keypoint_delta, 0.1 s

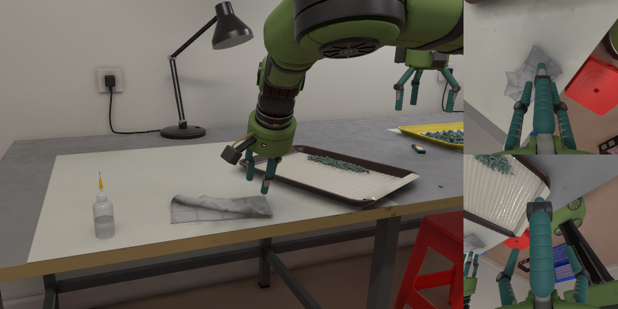R 414 145 857, 0 100 0, 94 0 33, 102. L 62 262 726, -7 90 43, 93 21 -30, 36. Camera 1077, 0 28 96, 100 -1 0

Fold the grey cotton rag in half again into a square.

R500500501495500498503501501 L485486526496505485500515467
